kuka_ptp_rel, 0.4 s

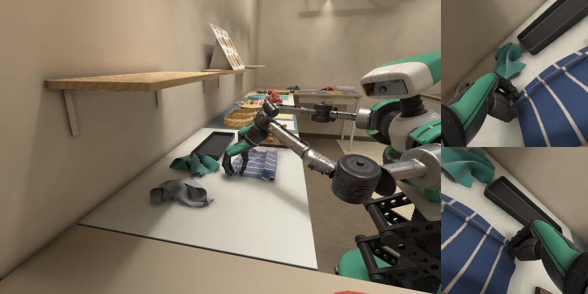R joints 109 34 -79 81 59 -74 49, 720 -127 16, 0 0 -100, 100 0 0, 0, tips 15 40 125, 21 53 126, 4 49 126, -12 47 121, -27 49 109. L joints 103 32 -70 82 53 -78 47, 717 120 15, 1 0 -100, -100 0 -1, 22, tips 15 -24 125, 21 -60 126, 4 -62 125, -13 -61 121, -28 -60 109. Torso joints 79. Base. Camera 552 956 406, 24 -91 -33, -97 -26 0

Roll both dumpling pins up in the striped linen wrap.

L: PTP_REL {A1 -0.14, A2 0.46, A3 0.08, A4 1.02, A5 -0.05, A6 -0.35, A7 0.43}
L: GRIP(3.9)
L: SET_thumb({thumb_x 0.2, thumb_y -6.9, thumb_z -0.5})
L: SET_index({index_x 0.0, index_y 6.9, index_z 0.2})
L: SET_middle({middle_x -0.3, middle_y 6.3, middle_z 0.1})
L: SET_ring({ring_x 0.0, ring_y 5.6, ring_z 0.1})
L: SET_little({little_x 0.0, little_y 7.0, little_z 0.1})
